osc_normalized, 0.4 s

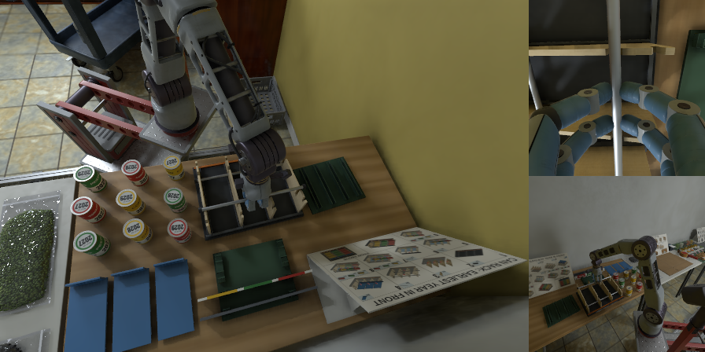R 744 -267 916, 2 2 -100, 59 -81 0, 4, tips 18 -10 145, 18 10 145, -18 10 145, -18 -10 145. Base. Camera 791 -529 1561, -6 47 -88, 93 34 12

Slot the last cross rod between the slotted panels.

[-0.005, -0.005, -0.206, 0.000, 0.000, 0.000, 1.00, 0.000, 0.000, 0.000, 0.000, 0.000, 0.000, 0.000, 0.000, 0.000, 0.000, 0.000, 0.000, 0.000, 0.000, 0.000]
